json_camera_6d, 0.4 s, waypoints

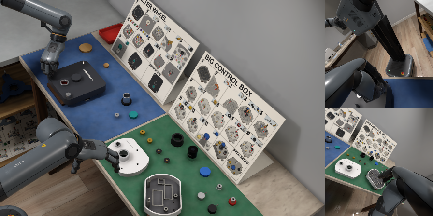R -203 171 1332, -8 70 71, 93 -20 30, 96, tips 17 -13 122, 29 106 123, 6 107 125, -18 107 121. L -463 -153 1858, -8 70 71, 32 -66 68, 8, tips 18 -34 123, 25 -59 125, 6 -60 124, -14 -43 56. Base. Camera 2180, 8 -70 -71
{"right": {"position": [-0.203, 0.171, 1.332], "rotation": [-0.347, -0.688, 0.637, 0.935, -0.197, 0.297], "gripper": 0.096, "thumb": [0.017, -0.013, 0.122], "index": [0.029, 0.106, 0.123], "middle": [0.006, 0.107, 0.125], "ring": [-0.018, 0.107, 0.121]}, "left": {"position": [-0.463, -0.153, 1.858], "rotation": [-0.944, -0.282, 0.169, 0.319, -0.660, 0.681], "gripper": 0.008, "thumb": [0.018, -0.034, 0.123], "index": [0.025, -0.059, 0.125], "middle": [0.006, -0.060, 0.124], "ring": [-0.014, -0.043, 0.056]}, "base": [0.000, 0.000, 0.000]}

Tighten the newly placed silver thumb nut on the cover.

{"right": {"position": [-0.202, 0.172, 1.333], "rotation": [-0.347, -0.689, 0.636, 0.934, -0.196, 0.298], "gripper": 0.096, "thumb": [0.017, -0.013, 0.122], "index": [0.029, 0.106, 0.124], "middle": [0.006, 0.107, 0.125], "ring": [-0.018, 0.107, 0.121]}, "left": {"position": [-0.460, -0.152, 1.858], "rotation": [-0.889, -0.369, 0.271, 0.452, -0.617, 0.644], "gripper": 0.000, "thumb": [0.021, -0.070, 0.105], "index": [0.023, -0.039, 0.116], "middle": [0.006, -0.040, 0.114], "ring": [-0.013, -0.043, 0.056]}, "base": [0.000, 0.000, 0.000]}
